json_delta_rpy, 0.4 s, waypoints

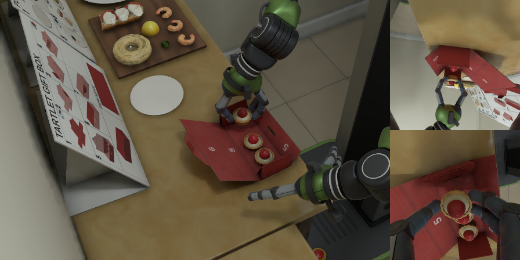R 330 -53 63, 0 0 -100, -98 18 0, 39, tips 0 -28 145, 12 27 146, -12 28 146. L 327 163 90, -2 -72 -70, 100 1 -4, 126, tips 0 103 127, 12 -102 129, -12 -101 129. Base. Camera 723 640 1014, -23 -58 -78, -90 44 -7

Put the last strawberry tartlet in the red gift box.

{"right": {"position": {"x": 0.2, "y": -0.9, "z": -31.2}, "grip": 0.19, "thumb": {"thumb_x": 0.0, "thumb_y": 4.7, "thumb_z": -1.5}, "index": {"index_x": 0.0, "index_y": -3.9, "index_z": -0.9}, "middle": {"middle_x": 0.0, "middle_y": -4.6, "middle_z": -0.6}}, "left": {"position": {"x": 0.1, "y": 0.2, "z": -0.1}, "thumb": {"thumb_x": 0.0, "thumb_y": -0.1, "thumb_z": 0.1}, "index": {"index_x": 0.0, "index_y": -0.3, "index_z": -0.3}, "middle": {"middle_x": 0.0, "middle_y": -1.2, "middle_z": -1.1}}}
